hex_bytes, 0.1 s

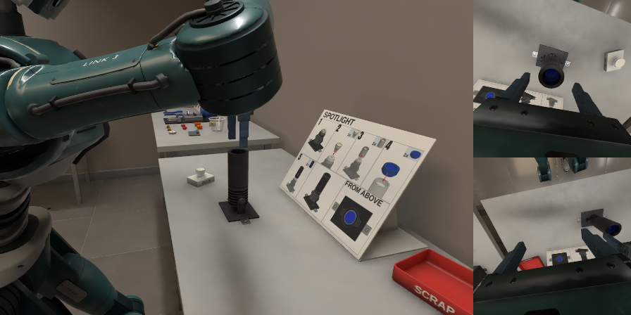R -8 88 578, 0 100 0, -33 0 94, 110. L 2 203 809, 0 100 0, -33 0 95, 84. Base. Camera 419, 0 30 95, 100 0 0

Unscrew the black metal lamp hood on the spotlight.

8008008008008008000008007FF82E8008008003C8800800800
